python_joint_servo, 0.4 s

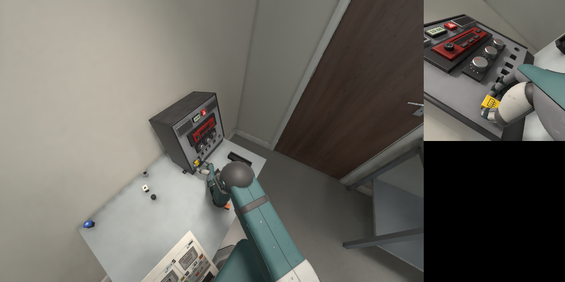R joints -67 68 107 -87 93, 276 593 94, -24 97 7, 97 24 -1, 20, tips 16 28 124, 21 64 125, 4 63 124. Torso joints 598. Base. Head 42 48. Camera -2 225 789, 50 45 -74, 67 -74 0
arm.servo_j([-1.169, 1.178, 1.869, -1.523, 1.616])
arm.gripper.move(0.020)
arm.move_thumb(0.016, 0.028, 0.124)
arm.move_index(0.021, 0.064, 0.125)
arm.move_middle(0.004, 0.063, 0.124)
torso.move(0.598)
base.move(0.000, 0.000, 0.000)
head.move(0.738, 0.837)

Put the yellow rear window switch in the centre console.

arm.servo_j([-1.173, 1.183, 1.859, -1.518, 1.616])
arm.gripper.move(0.037)
arm.move_thumb(0.015, 0.020, 0.124)
arm.move_index(0.022, 0.072, 0.125)
arm.move_middle(0.005, 0.075, 0.125)
